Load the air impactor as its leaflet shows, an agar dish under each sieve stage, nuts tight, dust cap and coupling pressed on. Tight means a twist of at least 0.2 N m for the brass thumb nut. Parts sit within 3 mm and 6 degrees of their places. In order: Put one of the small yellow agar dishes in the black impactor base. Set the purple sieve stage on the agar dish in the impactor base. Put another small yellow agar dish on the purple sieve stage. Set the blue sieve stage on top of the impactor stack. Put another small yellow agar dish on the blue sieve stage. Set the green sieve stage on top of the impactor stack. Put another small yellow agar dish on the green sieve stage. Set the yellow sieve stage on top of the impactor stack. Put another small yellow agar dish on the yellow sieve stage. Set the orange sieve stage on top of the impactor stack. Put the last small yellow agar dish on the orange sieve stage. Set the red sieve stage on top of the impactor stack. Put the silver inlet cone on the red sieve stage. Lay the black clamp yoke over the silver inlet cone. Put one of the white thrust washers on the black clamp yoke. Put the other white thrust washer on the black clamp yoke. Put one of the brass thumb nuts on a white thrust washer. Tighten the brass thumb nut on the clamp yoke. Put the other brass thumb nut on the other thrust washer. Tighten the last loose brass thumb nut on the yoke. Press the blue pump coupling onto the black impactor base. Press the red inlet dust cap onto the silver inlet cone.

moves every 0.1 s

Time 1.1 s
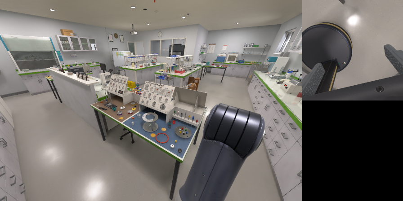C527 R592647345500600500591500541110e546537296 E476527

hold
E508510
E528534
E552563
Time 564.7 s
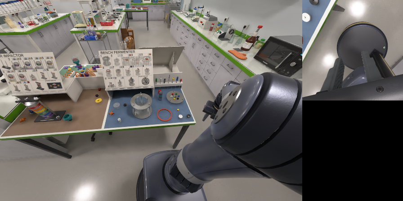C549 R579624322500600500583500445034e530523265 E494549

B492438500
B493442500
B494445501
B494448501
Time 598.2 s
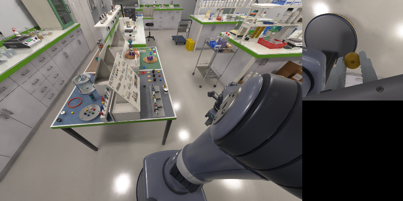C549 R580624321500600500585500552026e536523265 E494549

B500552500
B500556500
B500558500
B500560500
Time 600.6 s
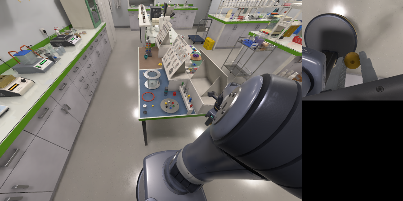C549 R580624321500600500585500552026e536523265 E494549

B500558500
B500554500
B500550500
B500547500
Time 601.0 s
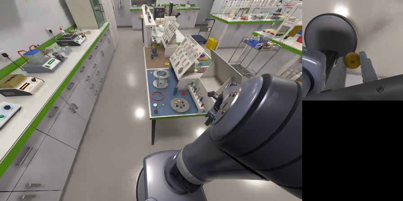C549 R580624321500600500585500552026e536523265 E494549

B500543500
B500539500
B500535500
B500531500
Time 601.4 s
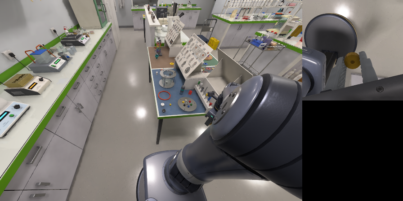C549 R580624321500600500585500552026e535523265 E494549

B500526500
B500522500
B500518500
B500513500
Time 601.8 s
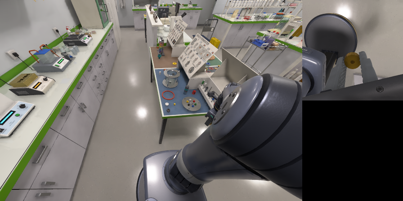C549 R580624321500600500585500552026e534523265 E494549

B500508500
hold
B500502497
B500506491
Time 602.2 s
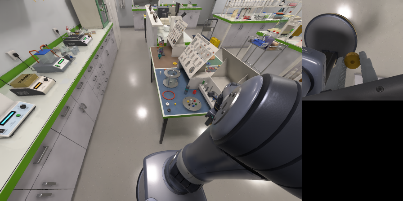C549 R580624321500600500585500552026e533523265 E494549

B500512484
B501517478
B501522471
B502526465
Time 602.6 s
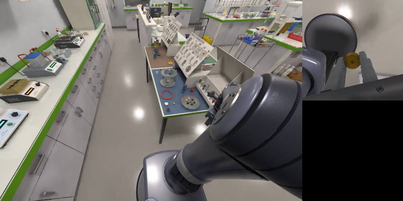C549 R580624321500600500585500552026e534523265 E494549

B502531458
B502535453
B502539447
B503543442
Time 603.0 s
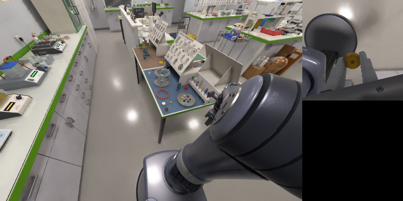C549 R580624321500600500585500552026e535523265 E494549

B504547437
B505551432
B505554428
B505555426
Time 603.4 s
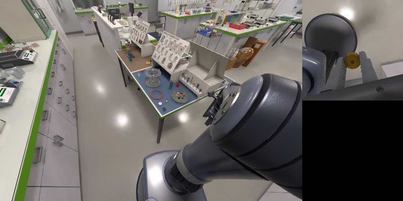C549 R580624321500600500585500552026e536523265 E494549

B505558421
B506560419
B506561418
B506562416
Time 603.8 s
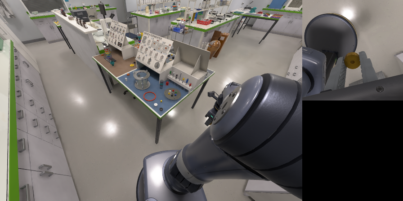C549 R580624321500600500585500552026e536523265 E494549

B506563415
B507563415
B506562417
B506562417
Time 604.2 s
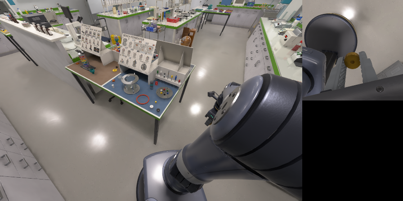C549 R580624321500600500585500552026e536523265 E494549

B506561418
B506560419
B505557423
B505555426
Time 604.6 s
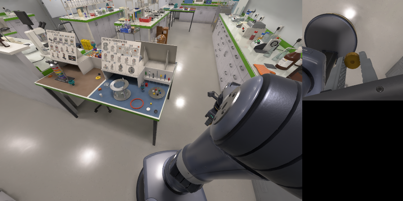C549 R580624321500600500585500552026e536523265 E494549

B505553429
B504550433
B504547437
B503543442
